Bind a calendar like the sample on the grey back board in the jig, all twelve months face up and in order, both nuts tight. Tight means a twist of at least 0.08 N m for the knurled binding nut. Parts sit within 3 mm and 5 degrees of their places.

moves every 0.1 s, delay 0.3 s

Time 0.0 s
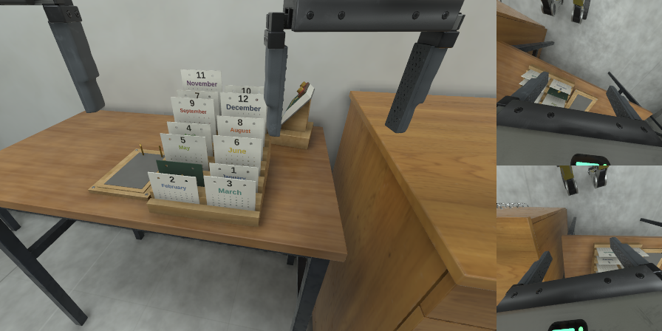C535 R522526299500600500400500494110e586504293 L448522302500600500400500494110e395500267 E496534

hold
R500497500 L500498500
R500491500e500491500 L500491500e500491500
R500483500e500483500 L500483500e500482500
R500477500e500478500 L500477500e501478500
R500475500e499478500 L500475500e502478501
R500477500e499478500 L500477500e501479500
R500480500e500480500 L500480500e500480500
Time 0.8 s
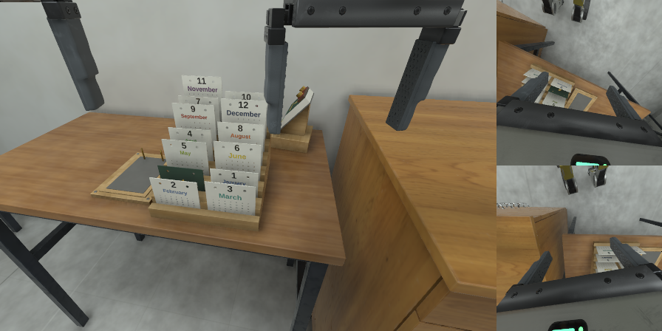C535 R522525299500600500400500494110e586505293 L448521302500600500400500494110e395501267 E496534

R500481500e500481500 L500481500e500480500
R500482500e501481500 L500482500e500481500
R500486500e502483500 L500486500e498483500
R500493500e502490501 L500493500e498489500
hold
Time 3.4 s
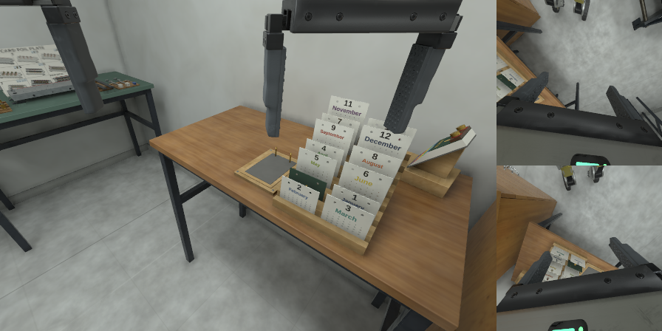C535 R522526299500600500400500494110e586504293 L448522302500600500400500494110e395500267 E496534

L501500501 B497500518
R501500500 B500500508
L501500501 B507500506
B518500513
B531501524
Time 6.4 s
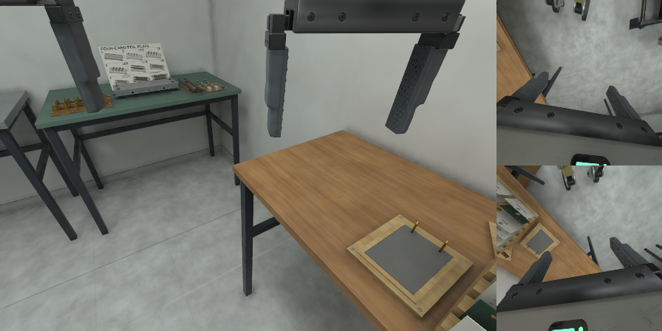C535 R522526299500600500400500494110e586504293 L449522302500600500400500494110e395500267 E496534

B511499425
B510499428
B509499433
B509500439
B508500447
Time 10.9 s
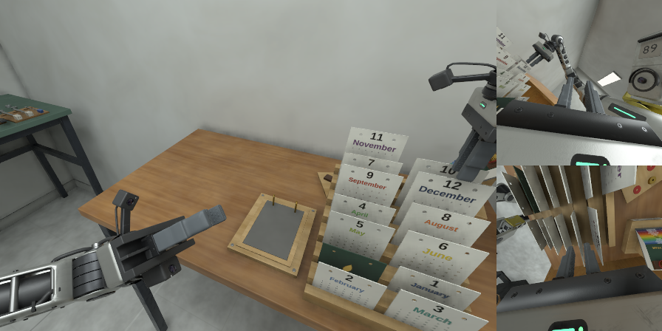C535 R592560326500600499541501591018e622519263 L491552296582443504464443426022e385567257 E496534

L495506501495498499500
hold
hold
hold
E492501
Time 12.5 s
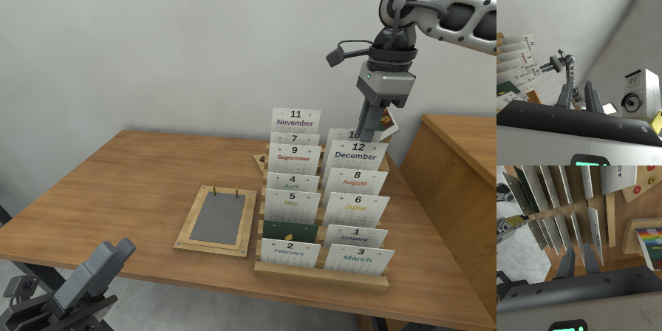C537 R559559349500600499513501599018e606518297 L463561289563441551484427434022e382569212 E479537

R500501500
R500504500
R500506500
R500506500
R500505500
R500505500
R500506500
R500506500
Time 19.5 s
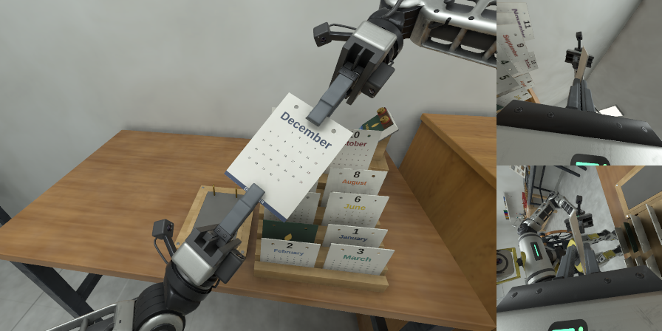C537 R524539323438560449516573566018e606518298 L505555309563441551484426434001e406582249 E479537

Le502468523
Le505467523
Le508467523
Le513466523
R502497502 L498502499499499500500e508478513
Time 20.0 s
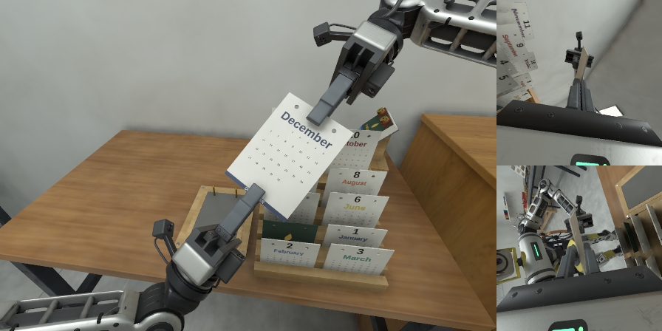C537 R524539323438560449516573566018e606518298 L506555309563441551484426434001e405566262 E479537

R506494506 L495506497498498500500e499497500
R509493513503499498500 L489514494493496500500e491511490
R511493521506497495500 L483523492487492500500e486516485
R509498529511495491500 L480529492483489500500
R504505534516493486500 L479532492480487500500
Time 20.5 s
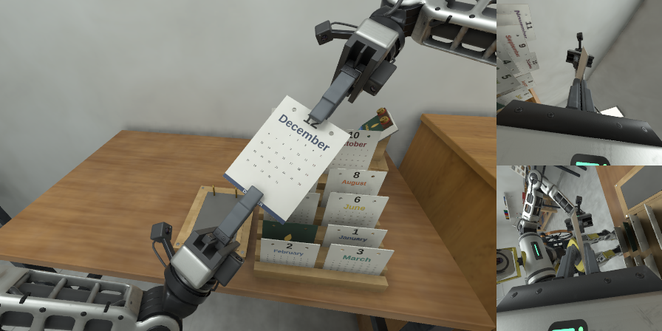C537 R525538324438559449516573566018e605518298 L505557308562442553485425435001e408554270 E479537

R499510537518492484500 L478533495479485500500
R498512537519491483500e467480515 L478534501479485500500e494516485
R499512538519491483500e467481513 L480533516478486500500e499506495
R499511540520492483500e468484511 L482531534478486501500e504497505
R499512540520492483500 L483529548479486501500e508494511
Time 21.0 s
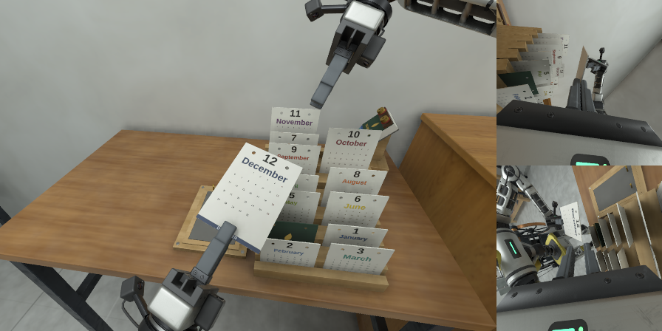C537 R529538340456580460521553582018e594510306 L494572304547464581496408461001e401564260 E479537

R499511540519492484500 L484529555480486500500e510493513
R500512537516493486500 L487527549482488500500
R501514533512495490500 L491525538486491500500
R501515525507497494500 L494520523492495500500
R501511515 L498513509497498500500
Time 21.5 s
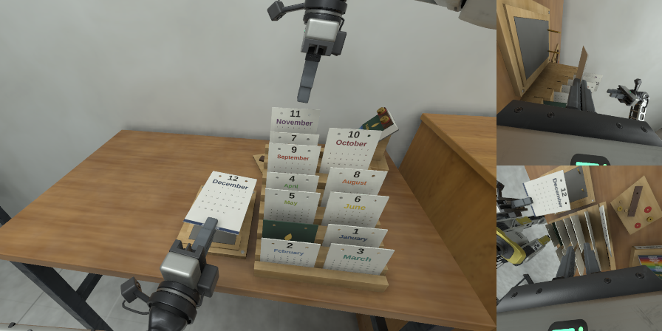C537 R528544361489599488517514598018e577503311 L483590324523501597502400501001e404564262 E479537

R501506507 L500507502
hold
R500501500
hold
hold
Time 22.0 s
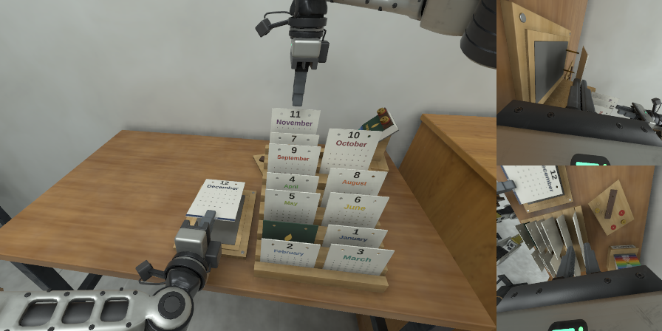C537 R529550373500600498513502599018e569504315 L481600335514515598502401514001e408565265 E479537

R500501500 L500501499
R500503500 L499503499
R500505500 L499505499
R500505500 L499505500
R500505500 L500505500
R500505500 L500505500
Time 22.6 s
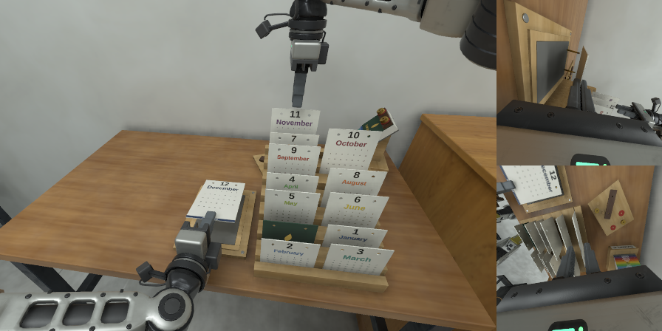C537 R529551373500600499513501599018e570505315 L481600335514514598502401514001e408565265 E479537

R500505500 L500506500499500500500
R500505500 L500506500
R500505500 L500505500499500500500
R500505500 L500505500498500501500
R500505499 L500505501
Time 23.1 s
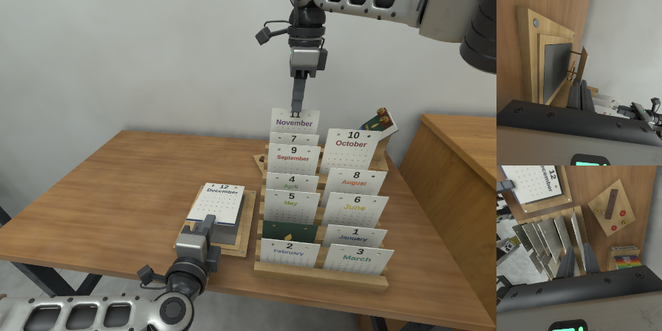C537 R529554373500600499513501599018e570506315 L480603335514515598502401515001e408567264 E479537

R500505499 L500505501499500500500
R500505500 L500506500
R500505500 L500506500499500500500
R500505500 L500505500
R500504500 L500505500499500500500
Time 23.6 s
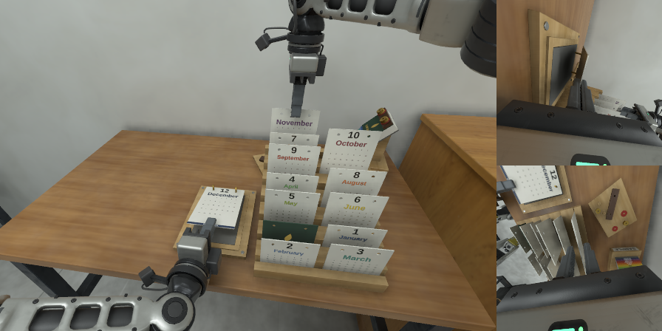C537 R529557373500600499513501599018e571507315 L480606335514517598503401517001e409567264 E479537

R500503500 L500504500
hold
hold
L500500500
hold
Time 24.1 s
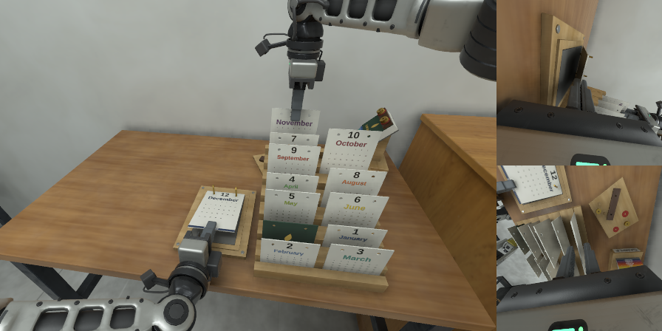C537 R529559373500600499513501599018e572508315 L480609335514519597502402519001e409568264 E479537

R500500500500500500482 L500500500499500500514
L500500500499500500508
hold
hold
R500497500 L500500498
R500492500 L499500495
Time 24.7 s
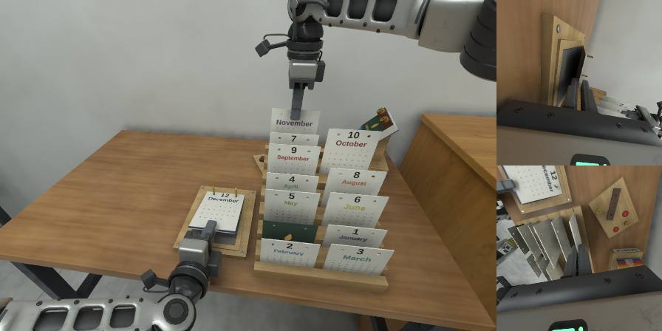C537 R529559373500600499513501599001e572508315 L480609335514520597503402520007e409568264 E479537

R500483500 L499496490502501500500
R500474500 L498490484504502500500
R502465500501500502500 L501479481508505500500
R505457499501500506500 L506465483514509500500
R507451499501500509500 L511458484519512499500e489489498
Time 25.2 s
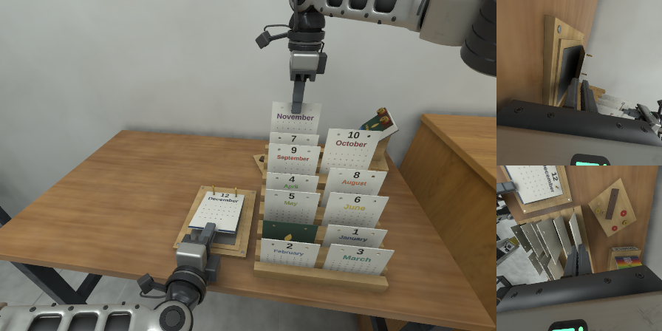C537 R529554373500600499513501599001e571507315 L480608332515518597503402517007e408568263 E479537

R508447499501500510500 L516460483521514499500e493491500
R505454492498501511500 L519463481522514499515e497494501
R502469482494502511500 L520464479523514499500
R499490472489504511500 L521464479523514499500
R494508462484506512500e532508493 L520464479522514499500
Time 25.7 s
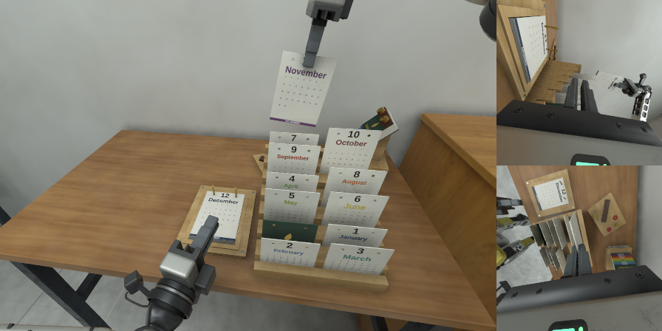C537 R532528372485599500513502599001e570499312 L485588322534488593502401486007e402564261 E479537

R492517456481506512500 L519465478522514499500
R492519453480506511500 L519466477522514500500e505486511
R491519453479506511500 L517471481519512500500e507486512
R491519454479507512500 L512479486514509499500
R491518455479507512500 L506488492508506499500
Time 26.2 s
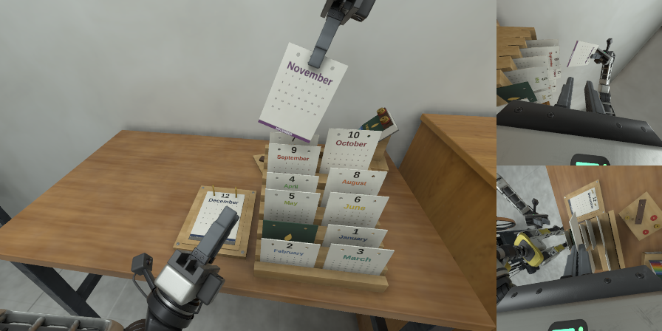C537 R529527353463590478518531593001e583502308 L496569310556452568491416447022e403561263 E479537

R491517455480506512500 L502495497
R492514462483505510500 L500499499501500500500
R495510473488503507500
R497506485493502504500 L500500500
R498503494
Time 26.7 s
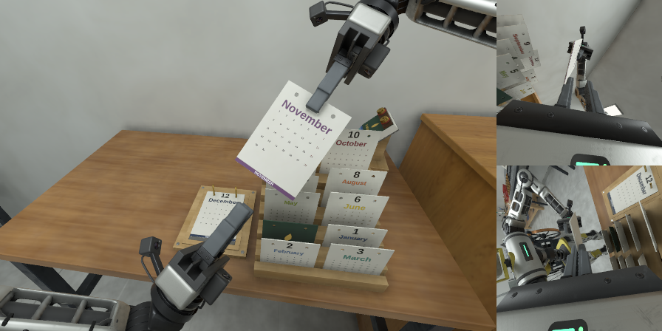C537 R524537328442567454518566573001e601515301 L501560304563441551484426434022e405556267 E479537

R499501499499500500500
hold
hold
L503497503
L507494506
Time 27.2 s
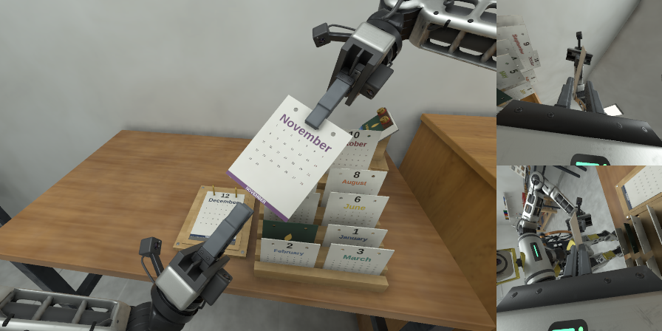C537 R523539322438560449516573566001e606520298 L501560304562441551484427434022e405556267 E479537

L509491508
L510490509
L509492507
L506494505500500500478
L503497503
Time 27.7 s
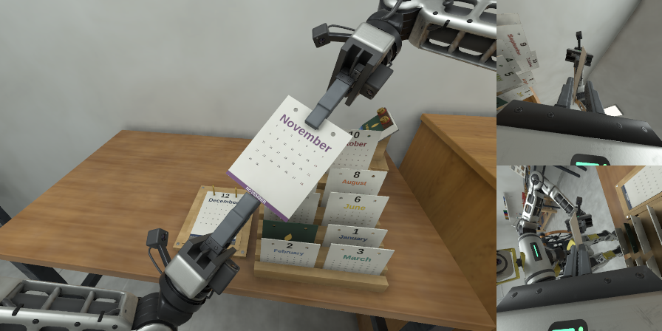C537 R523539322438560449516573566001e606520298 L504557307562440551484427434022e407556268 E479537

hold
hold
R500500500500500500517
hold
hold
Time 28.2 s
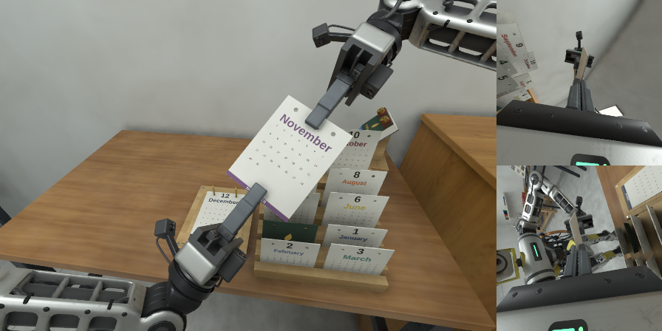C537 R523539322438560449516573566001e606520298 L506555309562440551484427434001e409555270 E479537

hold
R501500500 L499500499
R504496503 L496503498499499500500e497498499
R509493507 L493509496497498500500
R516493514504498497500e497491500 L487518494491494500500
R523496519508496493500 L481526493485490500500
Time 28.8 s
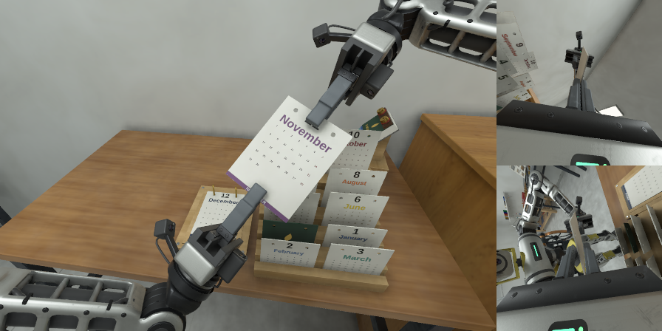C537 R524539323438560449516573566018e606520298 L506555309562441551484427434001e409555270 E479537

R526504522513494488500 L477531493481487501500
R528513524517493485500 L477533494479486501500e489517482
R528517525519492484500 L478533499479486500500e493515485
R529519525519491483500 L478534507478485500500e496514487
R529518526519491482500 L480533524478485500500e500508495
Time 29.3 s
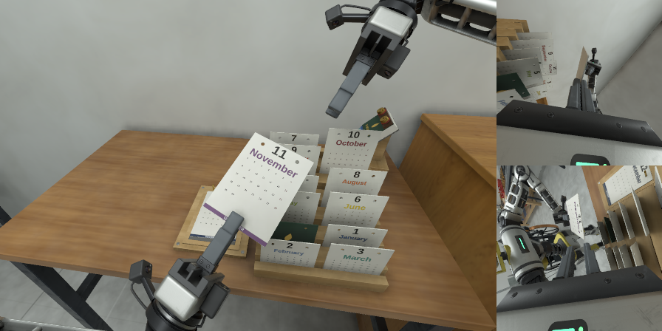C537 R535538332450574456520560577018e604516299 L497568305552457574494412453001e403561263 E479537

R528516526519491482500 L482531542479486500500e505501504
R528515527519492483500 L484529553480487500500e509496511
R527515527518492485500 L486528555480487500500
R521517526514494488500 L489526546484489500500
R515518523509496492500 L492524533488492500500
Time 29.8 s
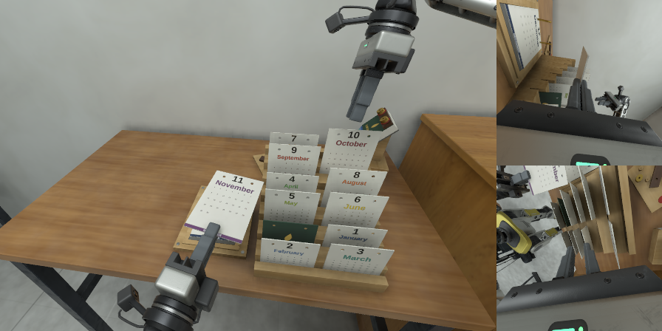C537 R551547346483597481519522596018e601512300 L485587318528493596502400492001e402567259 E479537

R508514517505498496500 L495518518493496500500
R503510510 L498510506
R500505504
hold
hold
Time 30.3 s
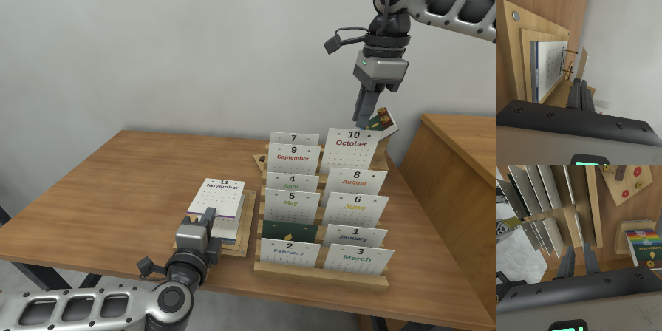C537 R559556358500600499513501599018e601514301 L481599336514515598502401515001e408566264 E479537

L500500500
hold
R500502500 L500503500
R500504500 L499505500
R500505500 L500505499
R500505500 L500505499
R500505500 L500505500
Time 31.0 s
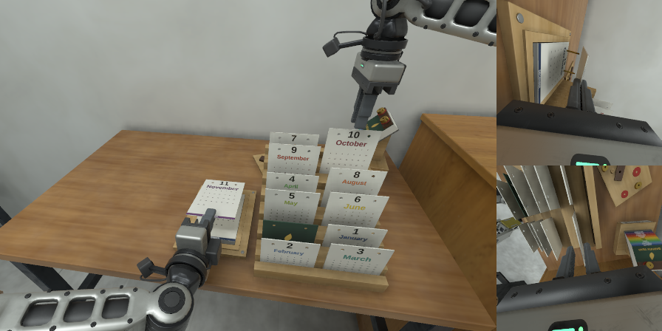C537 R559557359499600499513501599018e601514301 L481600337514515598502401515001e408567264 E479537

R500505500 L500506500
R500504500 L500506500
R500504500 L500505500499500501500
R500505500 L500505500
R500505500 L500505500499500500500
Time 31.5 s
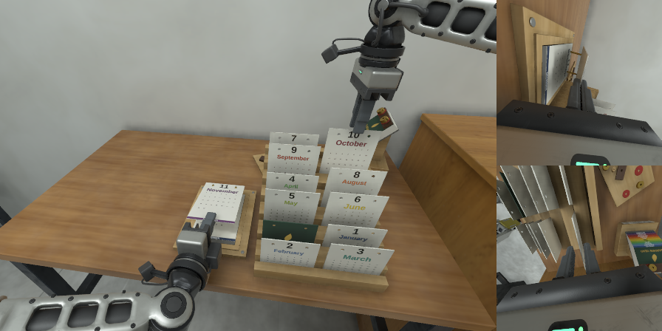C537 R559560359500600499513501599018e601515301 L480603336514515598502401515001e408568263 E479537

R500505500 L500506500499500500500
R499505500 L500506501498500500500
R500505500 L500505501
R500504500 L500504500
R500504500 L500505499499500500500
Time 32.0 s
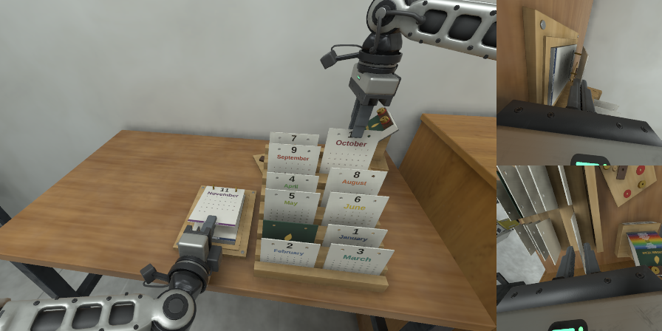C537 R559562359500600499513501599018e602516301 L481606336514516598503401516001e409569263 E479537

R500505500 L500504500
L500503500
L500501500
hold
hold
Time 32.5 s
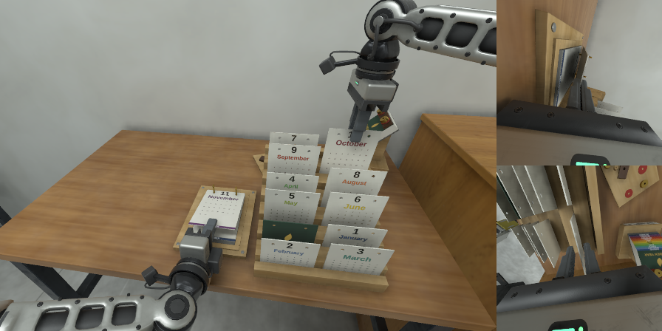C537 R559565359499600499513501599018e602517301 L481608337514518597502402518001e410570263 E479537

R500500500500500500482 L500500500500500500514
L500500500500500500508
hold
hold
R500497500 L500499499
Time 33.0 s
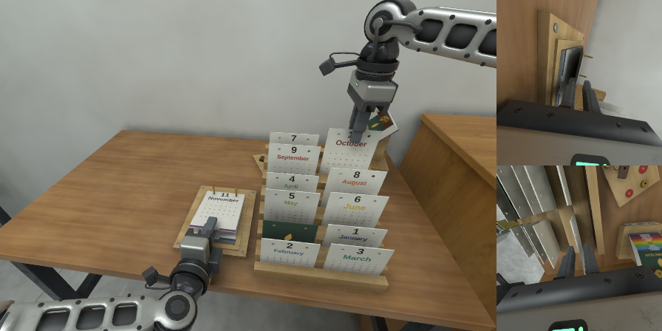C537 R559565359500600499513501599003e602517301 L481609337514518597502402518015e410570263 E479537

R500492500 L499499495
R499483500 L498496490501500500500
R499474500 L498491483503501500500
R502464498500500502500e498487497 L501479481508505500500
R505454495501500507500e503487492 L506465483514509500500
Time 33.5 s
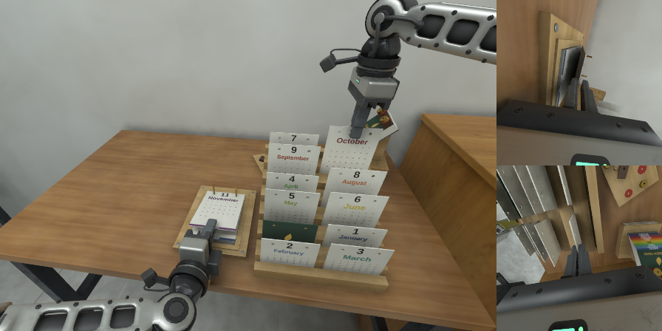C537 R559563358500600499513501599001e602517301 L480608335514518597503402518007e409570263 E479537

R505448492501500512500 L512459483519512500500
R504449489499501513500 L517460481521514499500e493492499
R494462483494503513500 L520463479522515499515e496493501
R478483475487505513500 L521464479522514499500e499494503
R467500470482506513500 L521464479522514499500e501494505
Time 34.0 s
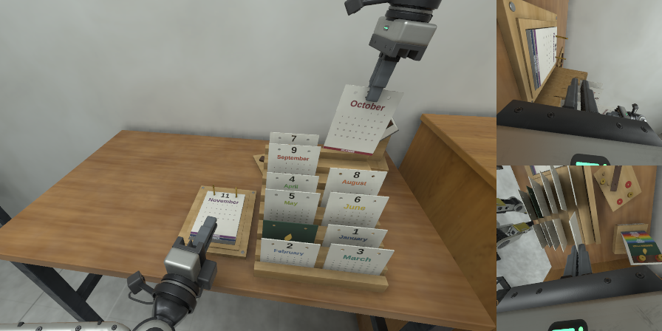C537 R561539356487599500513502599001e602511299 L484593325529495596503400494007e403567260 E479537

R461509467479506513500 L520464478523515499500e502491507
R459512466478507513500 L519465477522515499500e503489508
R458511465477507513500 L519465476522514499500e504488510
R459510466477507513500 L517470479519512500500e506489510
R460511468478507513500 L512479486514509500500
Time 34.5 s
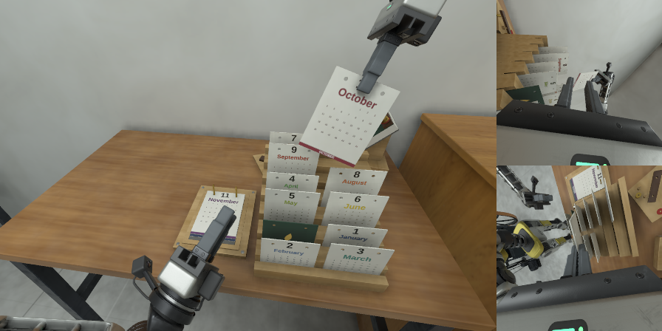C537 R546534341462589475519534592001e603511298 L495572313552458574494412454022e403563261 E479537

R465509472481506511500 L507487492508505500500
R475506480486504508500
R485504488492503505500
R494502495496502502500
hold
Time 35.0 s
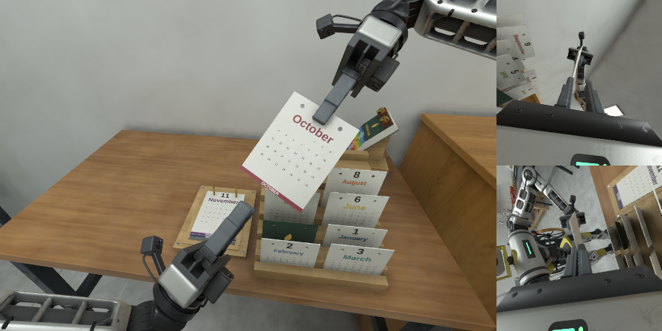C537 R525539324441564451517569570001e605518298 L502560305563441551484426434022e405558266 E479537

hold
hold
L503497502500500499500
L506493505
L509491508
L511490509
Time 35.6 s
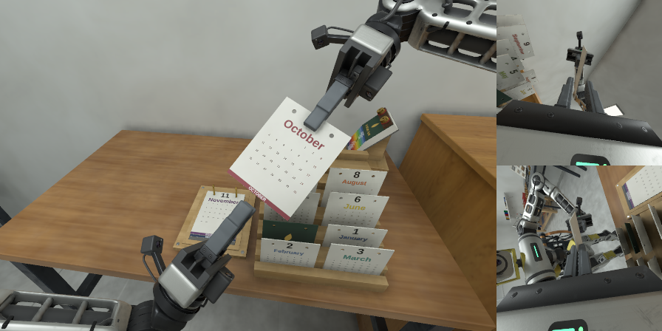C537 R523539322438559449516574566001e606520298 L502560305563441551484426434022e405558266 E479537

L509492507
L506494505500500500478
hold
hold
L500500500
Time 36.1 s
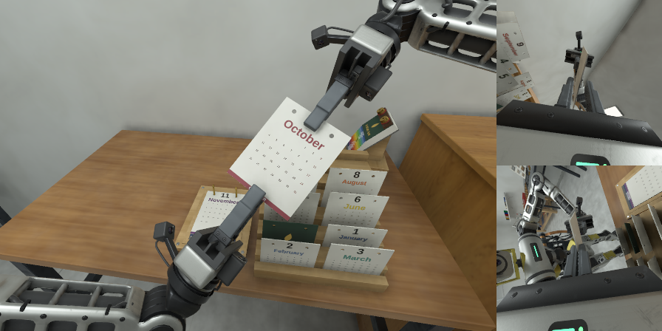C537 R523540322438559449516574566001e606520298 L506556308562440551484427434022e408557268 E479537

R499500500500500500517
hold
hold
hold
R501500500
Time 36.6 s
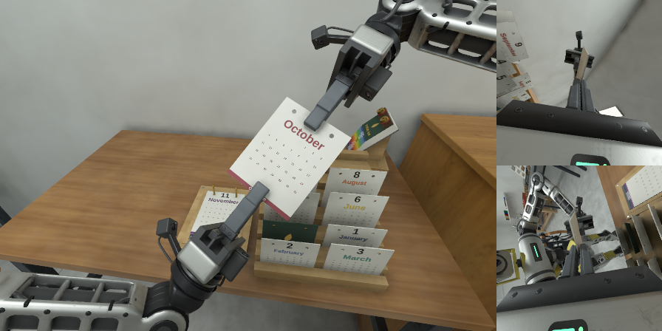C537 R523540322438559449516574566019e606520298 L507555309562440551484427434001e408557269 E479537

R504497503 L497503498499499500500e499498500
R508493508501499500500 L493507496497498500500
R511494513504498497500 L488514495493496500500
R510499517508496493500 L484522494489493500500
R505508519513494488500e485484509 L481527494485489500500
R500517519517493485500e483484510 L479530495481487500500
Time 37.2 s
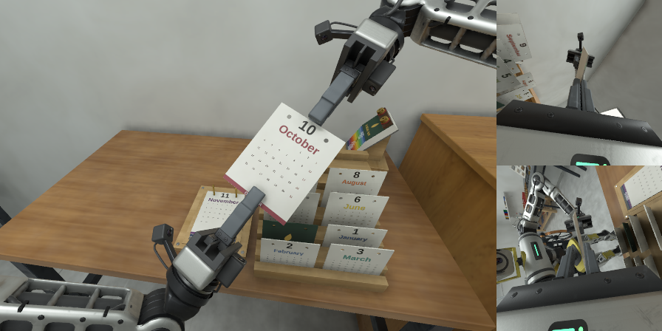C537 R525538324438560449516573567018e605519298 L505557308561443555485424436001e407557268 E479537

R498521519519492484500e482485510 L479532496480487501500
R498522520519491483500 L480531498481487501500
R498521521519491483500 L481530509481487500500e498509492
R498521521519492484500 L483529523481488500500
R498520521519492484500 L486528538482488500500
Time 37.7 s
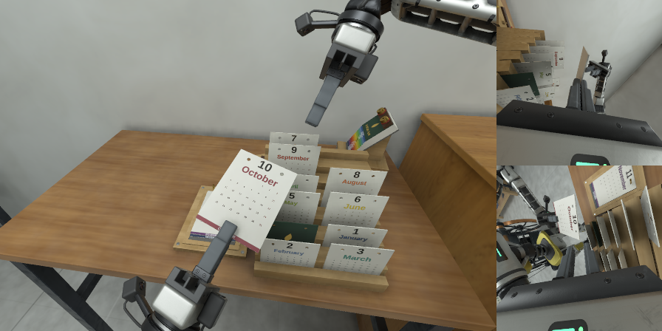C537 R527545335463585464521546586018e598512303 L494573305546466582497407462001e401566259 E479537

R499520521518492485500 L487527548482488500500
R499520521513494488500 L487526552482488501500
R500519520509496492500 L488524549483489501500
R501516516 L490522537487492500500
R501511510502500499500 L493519524492495500500
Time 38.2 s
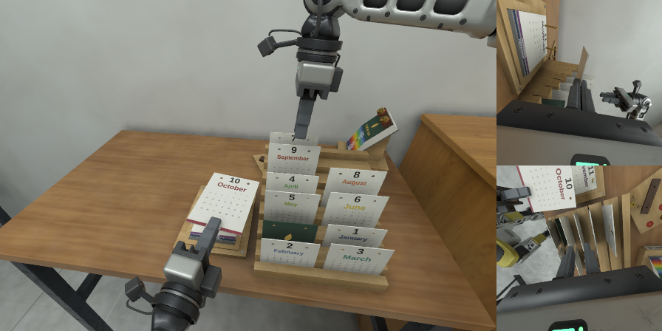C537 R526556346495600493514508599018e588507308 L485589323525498597502400497001e403569258 E479537

R501505505 L496513512496497500500
L498508503
L500504500
hold
hold
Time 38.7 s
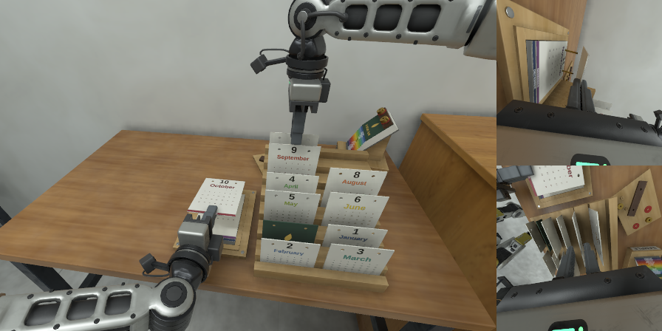C537 R526563353500600499512501599018e584508310 L481599338514515598502401515001e408568263 E479537

hold
R500501500 L500501499
R500503500 L500503499
R500505500 L500505499
R500506500 L500505500
R500506499 L500505500
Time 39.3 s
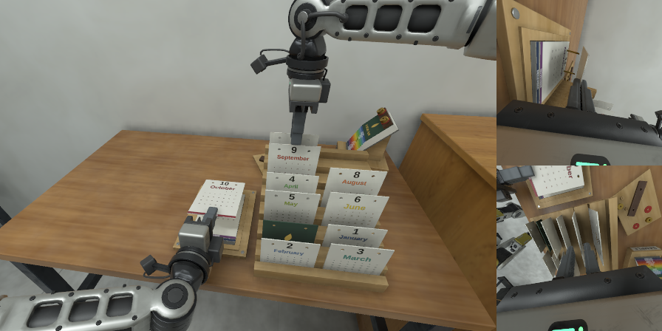C537 R526563353500600499513501599018e584508310 L481600338514515598502401515001e409569263 E479537

R501506499 L500506500
R501505500 L500507500e501499502
R500505500e499499500 L500506500498500500500e501498502
R500505500e499498500 L500505500
R500505500 L500506500498500501500
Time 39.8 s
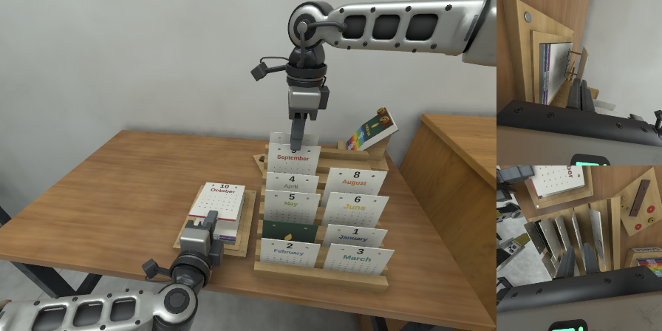C537 R526566353500600499513501599018e585509311 L481603338514514598502401514001e409570262 E479537

R500505500 L500506500
R500505500 L500506500498500500500
R500505500 L500506500
R500505500 L500506500499500500500
R500505500 L500505500499500500500
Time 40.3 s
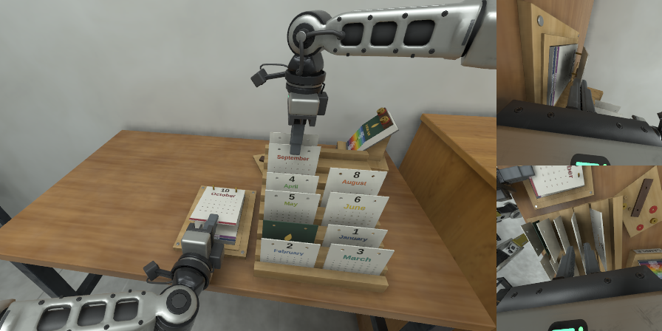C537 R526569352500600499513501599018e585509311 L481606338514517598503401517001e410570263 E479537

R500503500 L500503500
hold
hold
R500500500500500500482 L500500499500500500514
L500500499500500500508
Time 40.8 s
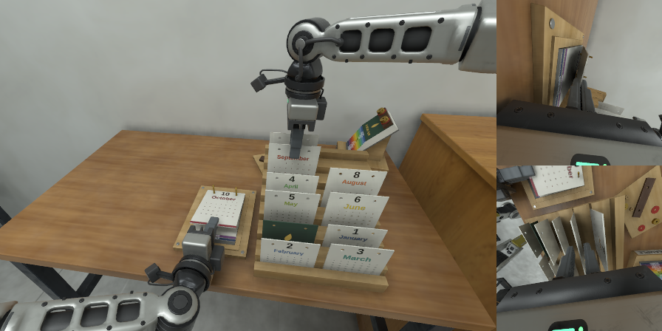C537 R526571353500600499513501599018e585510311 L481609338514519597502402518001e410571263 E479537

hold
hold
hold
R500496500 L499500498
R500491500 L499500495
R499481500 L499495489501501500500
